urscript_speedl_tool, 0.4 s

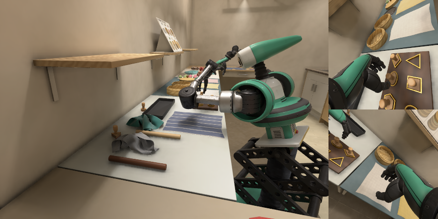R 463 214 1533, -1 100 0, -98 -1 20, 47, tips 15 16 125, 21 78 125, 4 78 125, -12 78 122, -28 80 109. L 271 304 1284, -2 100 2, 40 3 -91, 43, tips 15 -18 125, 21 -76 126, 4 -76 125, -13 -77 121, -27 -78 109. Base. Camera 406, 0 33 94, 100 0 0

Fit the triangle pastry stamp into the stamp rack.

speedl(in_tool([0.000, 0.000, 0.000, 0.00, 0.00, 0.00]), a=5) # right
rq_move(130) # right
set_thumb([0.000, 0.000, 0.000]) # right
set_index([0.000, 0.000, 0.000]) # right
set_middle([0.000, 0.000, 0.000]) # right
set_ring([0.000, 0.000, 0.000]) # right
set_little([0.000, 0.000, 0.000]) # right
speedl(in_tool([-0.135, 0.040, -0.062, 0.11, -0.04, -0.24]), a=5) # left
rq_move(141) # left
set_thumb([0.000, 0.000, 0.000]) # left
set_index([0.000, 0.000, 0.000]) # left
set_middle([0.000, 0.000, 0.000]) # left
set_ring([0.000, 0.000, 0.000]) # left
set_little([0.000, 0.000, 0.000]) # left
set_base([0.000, 0.000, 0.000])
